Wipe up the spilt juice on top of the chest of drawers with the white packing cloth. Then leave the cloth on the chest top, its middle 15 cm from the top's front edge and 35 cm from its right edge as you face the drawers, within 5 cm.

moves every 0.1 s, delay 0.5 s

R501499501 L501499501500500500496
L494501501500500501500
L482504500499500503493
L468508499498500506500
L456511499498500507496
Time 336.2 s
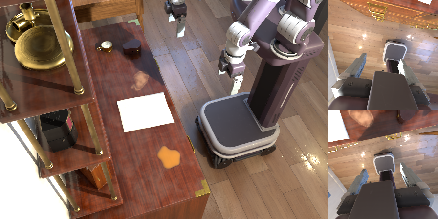C554 R513718516501600501470500595094e561627553 L560725446500600499470500595094e602620475

L449512500498500508500
L446513500497500509496
L445513499497500510500
L444513499497500510497
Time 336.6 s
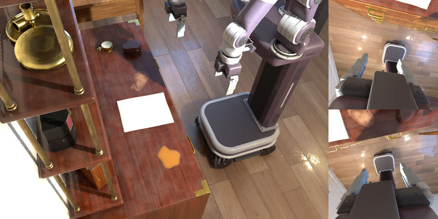C554 R513718516501600501470499595094e561627553 L553727445496600498470500595086e597622473

L444514499497500510500
L445515499497500510497
L446517499497500510500
L447519499498500509500
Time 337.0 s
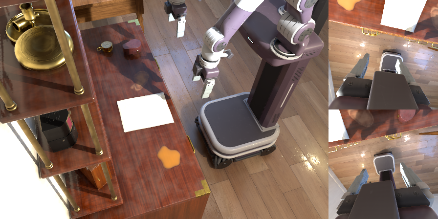C554 R513718516501600501470499595094e562627553 L533732444486599495470501595078e587627471

L448521499498500508500
L450523500498500507500
L458523500
L467519500
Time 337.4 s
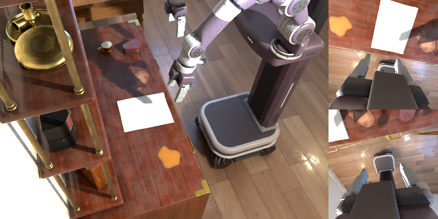C554 R513718516501600501470499595094e562627553 L506740443473596491470500595072e570640469

L480512500
L492505500
hold
L501498501
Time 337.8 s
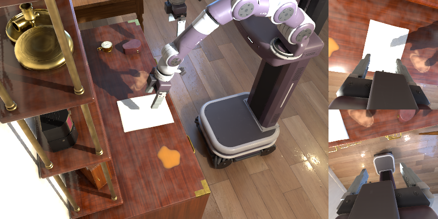C554 R513718516501600501470499595094e562627553 L485750443466593489469500595072e558656468

hold
hold
hold
L501498501
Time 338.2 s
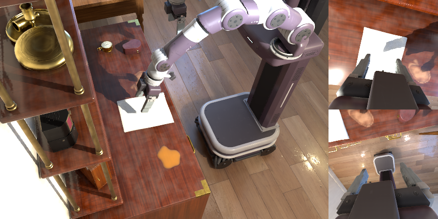C554 R513718516501600501470499595094e562627553 L479754443465593489470500595072e555662468

hold
hold
hold
L502505500
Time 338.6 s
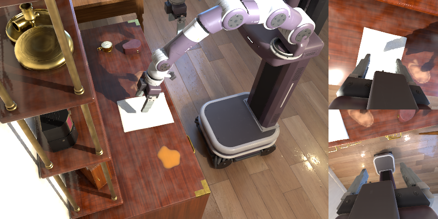C554 R513718516501600501470500595094e562627553 L479754443465593489470500595072e555662468

L504514499
L504519499
L504519500
L503515500
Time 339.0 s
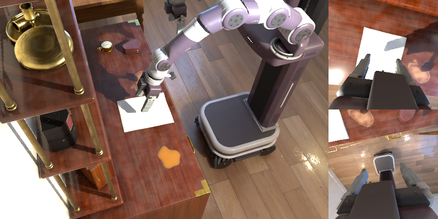C554 R513718516501600501470500595094e562627553 L479753443465593489470500595072e555661468

L502512500
L501508501
L501504501
L501503501
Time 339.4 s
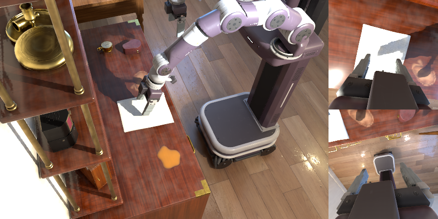C554 R513718516501600501470500595094e562627553 L480760442465593489470500595072e554664467

L501503501
hold
L501503501501500500492
hold
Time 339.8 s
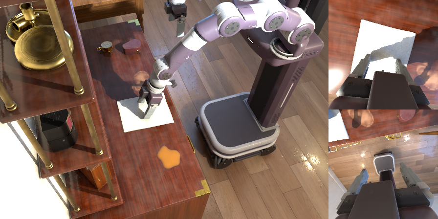C554 R513718516501600501470500595094e562627553 L481765442465593489470500595072e553668467

L501502501500500500492
hold
L501503501501500500492
hold
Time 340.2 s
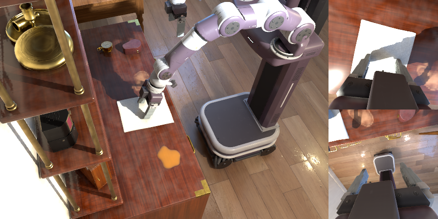C554 R514718517501600501470500595094e562627553 L481765442464593488470500595072e553668467

L502502501501500500492
hold
L501502501500500500492
hold
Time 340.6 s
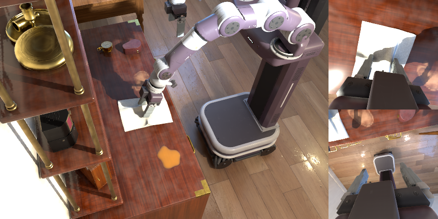C554 R513718516501600501470500595094e562627553 L480765442464593488469500595048e553668467

L501503502501500500492
hold
L502502501500500500492
hold
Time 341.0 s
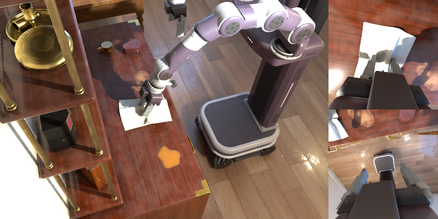C554 R513718516501600501470500595094e562627553 L481765442464593488470500595032e553668467

L501502501501500499492
hold
L501503501500500500496
hold
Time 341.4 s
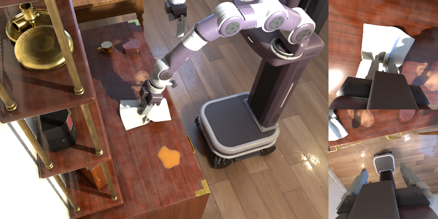C554 R514718516501600501470500595094e562627553 L481765442464593488470500595017e553668467

L502502501
hold
L501502501500499500497
hold
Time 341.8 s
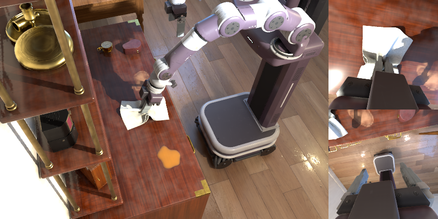C554 R513718516501600501470500595094e562627553 L480765442464593489470500595007e553668467

hold
L501498500
L504491497501498499500
L507483491501496499500
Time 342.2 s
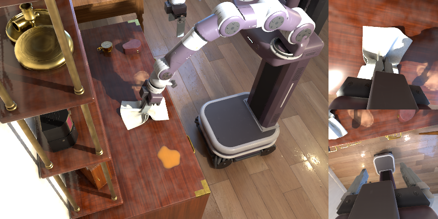C554 R513718516501600501470500595094e562627553 L480765442464592488469500595007e553668467

L512473483500494500497
L517467475500492500500
L522470467500491500500
L525478461500491500500
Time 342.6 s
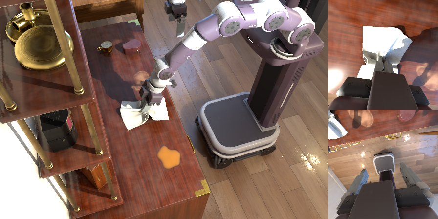C554 R513718516501600501470500595094e562627553 L481763442465593488468500595006e553667467

L526488457500490499497
L528495455500490499500
L528498454499490500500
L529500455499490500500
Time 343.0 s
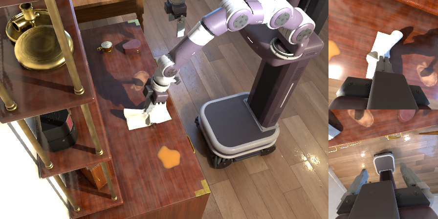C554 R513718516501600501470500595094e562627553 L488751431466593485458499591004e559657463

L528506456500491499500
L526514458500492499500
L523524465499493500500
L519529472499495500500
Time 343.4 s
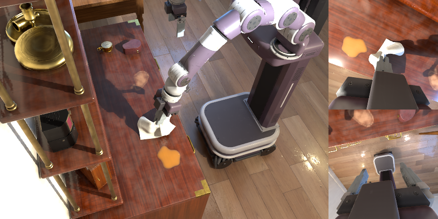C554 R513718516501600501470500595094e562627553 L498749414468593481447499585003e564655456

L513526482499497500500
L507519491
L503510497
hold
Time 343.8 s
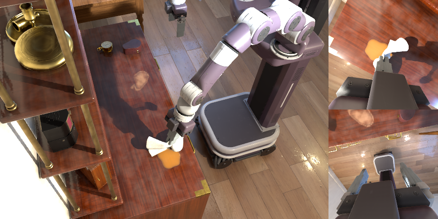C554 R513718516501600501470500595094e562627553 L510755394472593477436499577003e569660444

hold
hold
L501501503
L499501510
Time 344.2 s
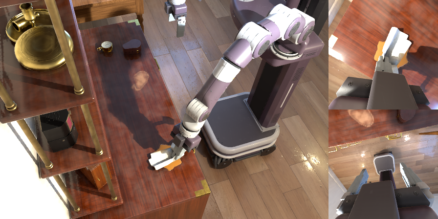C554 R513718516501600501470499595094e562627553 L514763388472593476434500575003e569666440

L496502516
L488502516
L481502511
L481502498
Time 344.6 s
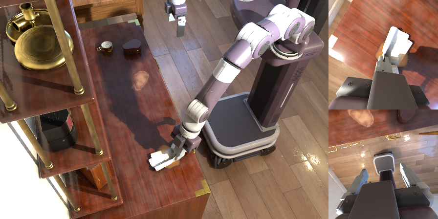C554 R513718516501600501470499595094e562627553 L514764388472593476434500575003e569666440

L486502483
L500502473
L514502471
L526502482
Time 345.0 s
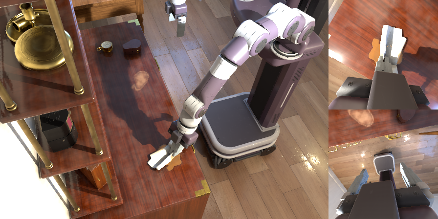C554 R514718516501600501470499595094e562627553 L509764393473593475434500575003e566667443

L532503496
L528503514
L520503529
L504503538
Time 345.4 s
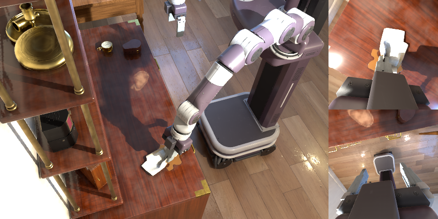C554 R513718516501600501470500595094e562627553 L507764385473593476434500575004e566673440

L488503540
L475503531
L467503518
L466503499
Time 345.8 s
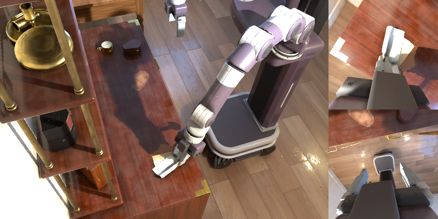C554 R514718516501600501470499595094e562627553 L518764387471592475434500575003e571664439

L472502483
L486502470
L500502463
L516503464
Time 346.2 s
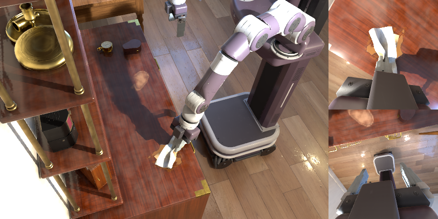C554 R514718516501600501470499595094e562627553 L510764398473593475434501575004e566665445

L529503471
L536503486
L536503503
L529503521
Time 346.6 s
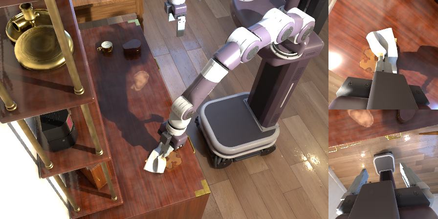C554 R513718517501600501470500595094e562627553 L503764387473593476434500575003e564675440

L518503534
L501504540
L486504540
L473504530
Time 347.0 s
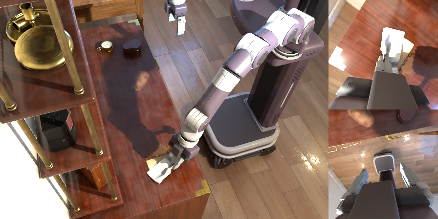C554 R513718516501600501470499595094e562627553 L515764380471592475434500575003e571670436

L467503515
L469503496
L477503481
L492503470
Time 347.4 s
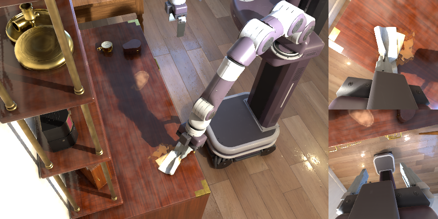C554 R514718516501600501470499595094e562627553 L517764394472593475434500575003e570663443

L508503466
L522503474
L529503486
L528503504
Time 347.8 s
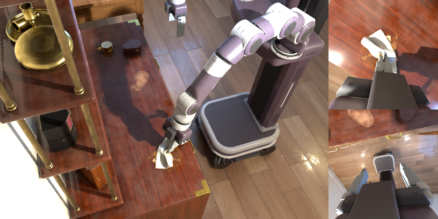C554 R513718517501600501470500595094e561627553 L505764395473593476434500575003e565668444

L521503519
L506503530
L492503534
L480504525
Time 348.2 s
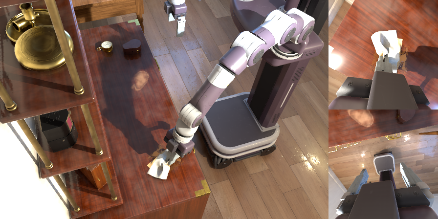C554 R513718516501600501470500595094e562627553 L511764383472593476434499575003e568672438

L474504511
L476503493
L484503479
L500503469
